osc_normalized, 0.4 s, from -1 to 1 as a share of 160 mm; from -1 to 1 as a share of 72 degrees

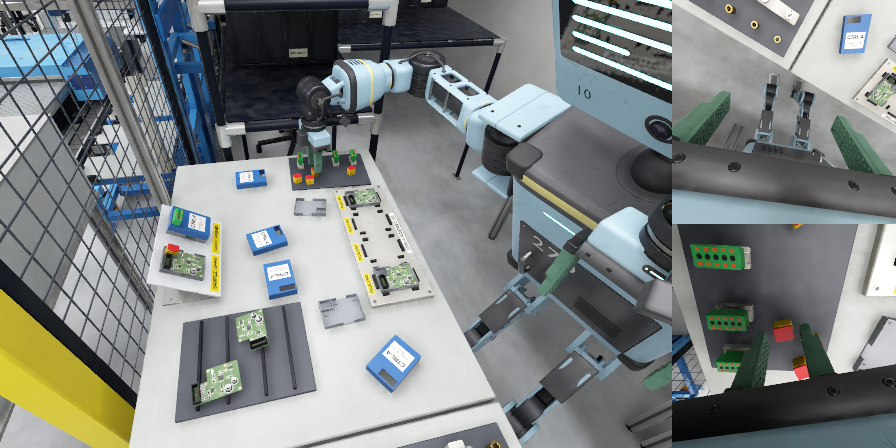R 329 -634 43, 0 0 -100, 7 100 0, 34. L 354 93 297, 0 0 -100, 0 -100 0, 110. Base. Camera 699 112 624, -37 -61 -70, -87 49 3

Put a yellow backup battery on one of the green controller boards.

[-0.001, 0.000, -0.078, 0.000, 0.000, 0.000, 0.80, 0.000, 0.000, 0.000, 0.000, 0.000, 0.000, -1.00, 0.000, 0.000, 0.000]
